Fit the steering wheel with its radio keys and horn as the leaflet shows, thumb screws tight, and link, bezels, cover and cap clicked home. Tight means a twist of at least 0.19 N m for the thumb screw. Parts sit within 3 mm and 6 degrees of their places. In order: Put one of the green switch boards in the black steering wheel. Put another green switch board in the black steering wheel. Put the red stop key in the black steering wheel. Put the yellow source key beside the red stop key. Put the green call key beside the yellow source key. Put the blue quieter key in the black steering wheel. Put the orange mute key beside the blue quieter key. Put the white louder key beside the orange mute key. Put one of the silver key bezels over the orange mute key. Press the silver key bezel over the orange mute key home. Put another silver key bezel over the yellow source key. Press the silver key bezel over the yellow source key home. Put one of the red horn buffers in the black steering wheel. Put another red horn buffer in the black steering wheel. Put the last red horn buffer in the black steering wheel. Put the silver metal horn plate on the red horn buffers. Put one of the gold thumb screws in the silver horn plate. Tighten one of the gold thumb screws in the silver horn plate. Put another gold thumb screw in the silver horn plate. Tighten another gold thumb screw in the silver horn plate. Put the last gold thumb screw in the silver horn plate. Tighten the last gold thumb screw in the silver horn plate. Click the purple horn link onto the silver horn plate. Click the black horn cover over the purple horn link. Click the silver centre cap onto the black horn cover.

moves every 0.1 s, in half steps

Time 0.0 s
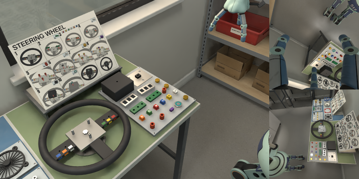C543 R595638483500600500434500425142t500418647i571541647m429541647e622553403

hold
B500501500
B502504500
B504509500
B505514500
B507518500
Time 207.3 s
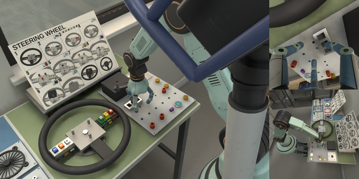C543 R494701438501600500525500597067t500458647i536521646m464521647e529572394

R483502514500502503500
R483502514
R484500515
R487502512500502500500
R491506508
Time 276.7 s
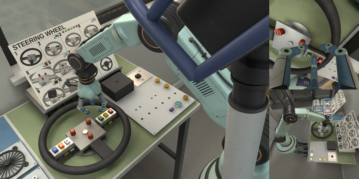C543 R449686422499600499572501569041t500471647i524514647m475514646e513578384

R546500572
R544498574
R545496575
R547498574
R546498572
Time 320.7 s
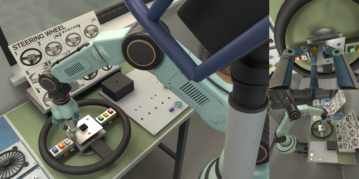C543 R428688397499600500600501503025t500479646i518510647m483510647e502584375

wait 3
Ri501501500m499501500
Rt500499500
hold
hold
R500494500
R500490500500498500500
R500488500500488500500
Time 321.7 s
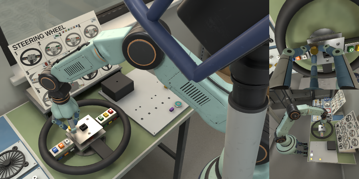C543 R428687397499600500600501503027t500478646i519511647m481511647e502584375

R500490500500474500500
R500494500500454500500
R500498500501436499500
R500500500503418500500
R500500500501404501500
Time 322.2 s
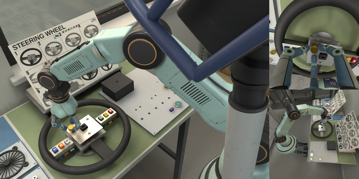C543 R428686397499600500586501551028t500478646i519511647m481511647e503583375

R500500500500400500500
R500500500500400500500
R500500500500398500500
R500500500503400500500
R500500500503400500500
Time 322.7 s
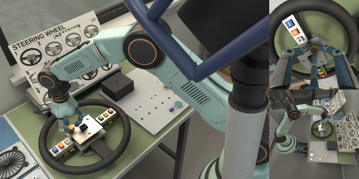C543 R428686398499600500510500599028t500478646i519511647m481511647e503583375

R500500500500398500500
R500500500500400500500
R500500500500398500500
R500500500503398500500
R499500501503398500500
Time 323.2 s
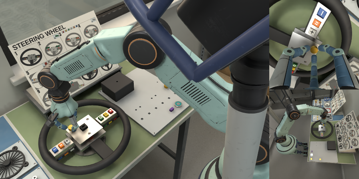C543 R428686397499600500426499567028t500478646i519511647m481511647e503583375

R500500500500398500500
R500500500500400500500
R500500500500398500500
R500500500503398500500
R500500500503400500500
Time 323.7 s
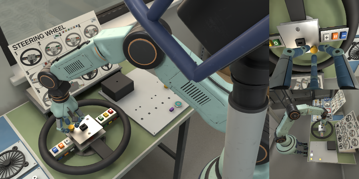C543 R428686398499600500402499478028t500478646i519511647m481511647e503583375

R501500499501398499500
R500500500500398500500
R500500500501400501500
R500500500501398501500
R500500500501400499500
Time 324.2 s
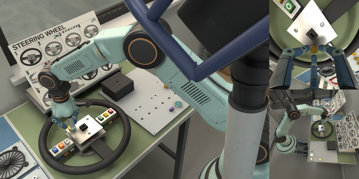C543 R428686397498600500461499408028t500478646i519511647m481511647e503583375

R500500500501400499500
R500500500501398501500
R500500500501396501500
R500500500503402500500
R499500499501410499500
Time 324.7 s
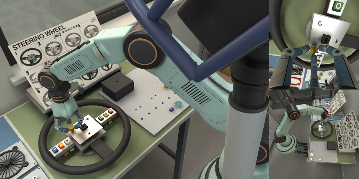C543 R428686397499600500552501414028t500478646i519511647m481511647e503583375

R500500500500426500500
R500500500500444500500
R500500500500464500500
R500504500500482500500
R500506500
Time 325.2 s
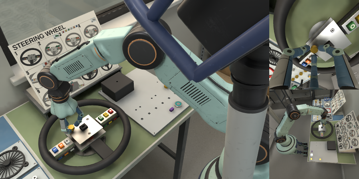C543 R428686397499600500584501446028t500478646i519511647m481511647e502584375

R500506500
R500506500500500500500
hold
hold
hold
Rt500505500i495497500m505497500
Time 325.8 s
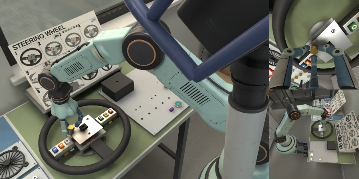C543 R428687397499600500584501446027t500478646i519511647m481511647e502584375

hold
Rt500505500i495497500
Rt500501500i498499499m501499499
Rt500504498i494496497m505497497
Rt500507496i490494494m509495495
Rt500509495i488493493m512493494
Rt500509496
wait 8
R500498500
hold
hold
hold
hold
R500496500
hold
hold
R500496500500518500500
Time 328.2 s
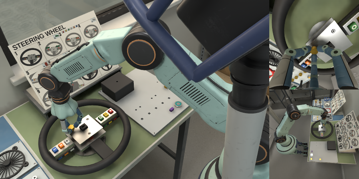C543 R428687397499600500584501446019t500482646i515509646m485509646e502584375

R500496500500540500500
R500498500500562500500
R500498500500580500500
R500496500499588501500
R500496500499588501500
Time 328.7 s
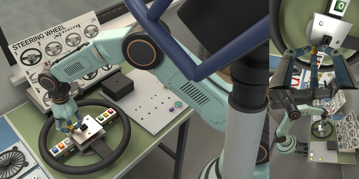C543 R428687397499600500539500408019t500482646i516508647m485509646e502584375

R500498500499588499500
R500498500499592499500
R501496499500592500500m510492494
R501496499500588500500
R500496500497588500500
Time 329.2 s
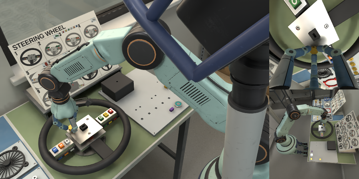C543 R428687397499600500458500409019t500482646i515508646m485508646e502584375

R501496501497590500500
R503498500500592500500
R501498499500590500500
R501496499497590500500
R500496500497590500500
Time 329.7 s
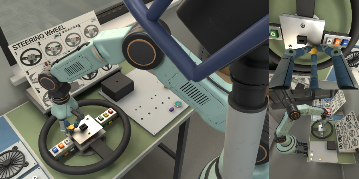C543 R428687398499600500404499471019t500482646i515509646m485508646e502584375

R500498500500588500500
R501498499500588500500
R501496499499590501500
R501496499497590500500
R501496499499590499500
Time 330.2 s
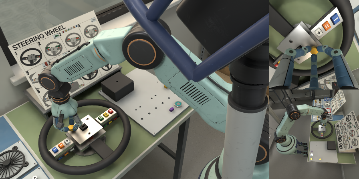C543 R428687398499600500414499551019t500482646i515509646m485509646e502584375

R500496500500590500500
R500498500499590501500
R501496499499590501500
R501496499500590500500
R500496500500590500500
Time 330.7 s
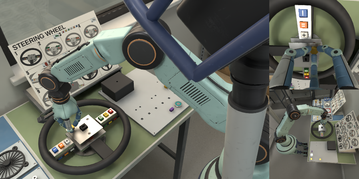C543 R428687398499600500481500598019t500482646i515509646m485509646e502584375

R500496500499590501500
R500496500499592501500
R500496500499588499500i489495495
R500496500499588499500
R500496500499590501500
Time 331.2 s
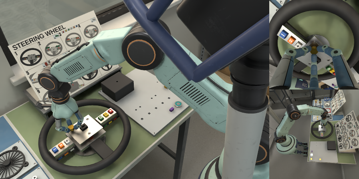C543 R428687398499600500553501585019t500482646i515509646m485509646e502584375

R500496500499588501500
R500496500500590500500
R500496500500588500500
R500496500500570500500
R500496500500550500500
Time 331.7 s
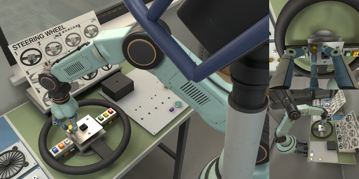C543 R428687398499600500599501514019t500482646i515509647m485508646e502584375

R500496500500526500500
hold
hold
R500496500500500500500
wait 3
Rt500505498i494497497m505496497
Rt500501500i499500500m501500500
Rt500498500i502501500m498501500
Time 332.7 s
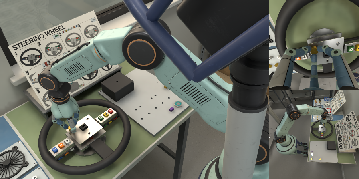C543 R428687398499600500600501503020t500482647i516509647m484509647e502584375

Rt500496500i503502500m497501500
hold
Rt500499500
Rt500499500m499501500
Ri501500500
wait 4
R500502500
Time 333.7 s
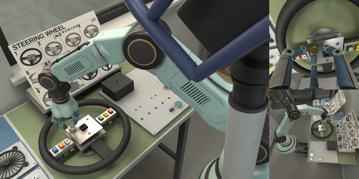C543 R428687398499600500600501502028t500478647i519511647m481511647e502584375

hold
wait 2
R501498499
R501494499500498500500
R500492500500488500500
R500494500500474500500
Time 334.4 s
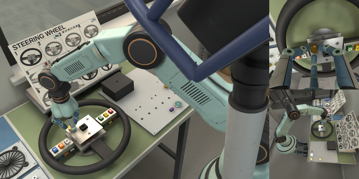C543 R428686397499600500600501506028t500478647i519511647m481511647e503583375

R500496500500454500500
R500498500500436500500
R499500501500418500500
R499502501501406501500
R500500500501400501500
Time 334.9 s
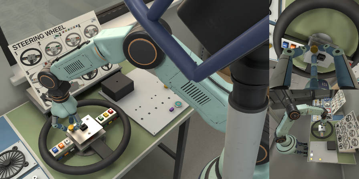C543 R428686398499600500576501564028t500478647i519511647m481511647e503583375

R501498499501398499500
R500500500501400499500
R499502501501398501500
R499500501501400501500
R500498500500400500500
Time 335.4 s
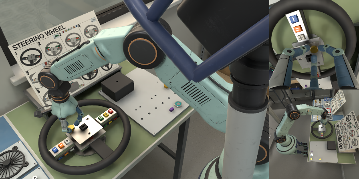C543 R428686398499600500492500600028t500478647i519511647m481511647e503583375

R500500500501398499500
R500502500501400499500
R500500500500400500500
R500500500500398500500
R500500500501398501500
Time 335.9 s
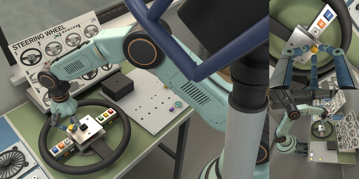C543 R428686398499600500414499552028t500478647i519511647m481511647e503583375

R500500500501398501500
R500500500500398500500
R500500500501400499500
R500500500503398500500
R500500497501398501500
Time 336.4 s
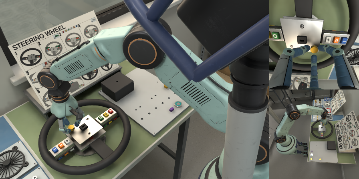C543 R428686398499600500409499459028t500478647i519511647m481511647e503583375

R501500499500400500500
R500500500501400499500
R499500501503398500500
R500500500501398501500
R500500500500400500500
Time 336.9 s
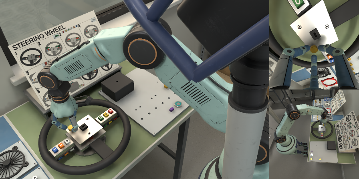C543 R428686397499600500479500402028t500478647i519511647m481511647e503583375

R500500500501398499500
R500500500501398501500
R500500500501400501500
R500500500501410501500
R500500500500426500500
